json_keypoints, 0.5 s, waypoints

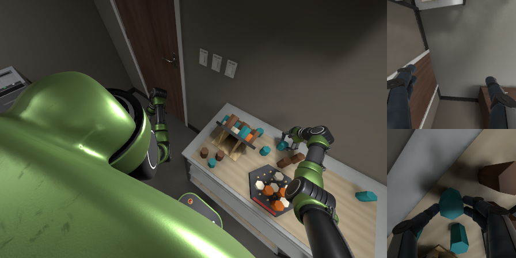R 755 -182 82, 0 0 -100, -66 -75 0, 41, tips 0 -29 145, 12 28 147, -12 28 147. L 389 622 87, 15 19 -97, -98 18 -11, 126, tips 0 75 145, 12 -74 147, -12 -74 147. Base. Camera 90 45 849, 42 34 -84, 62 -78 0
{"right": {"points": [755.3, -181.9, 201.9, 775.3, -159.4, 81.9, 735.3, -205.0, 81.9], "thumb": [0.0, -29.3, 145.1], "index": [11.5, 28.4, 146.6], "middle": [-11.5, 28.4, 146.7]}, "left": {"points": [371.8, 599.3, 203.8, 317.9, 634.7, 79.0, 460.7, 608.6, 95.4], "thumb": [0.0, 75.2, 145.4], "index": [11.5, -74.1, 146.5], "middle": [-11.5, -74.1, 146.5]}, "base": [0.0, 0.0, 0.000]}

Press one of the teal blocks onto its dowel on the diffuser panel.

{"right": {"points": [692.7, -200.2, 280.5, 707.1, -185.6, 160.3, 676.1, -215.3, 160.7], "thumb": [0.0, -0.3, 134.1], "index": [11.5, 5.0, 139.3], "middle": [-11.5, 5.4, 139.7]}, "left": {"points": [371.6, 599.1, 203.8, 317.8, 634.7, 79.0, 460.6, 608.5, 95.5]}, "base": [-0.1, 0.0, 0.000]}
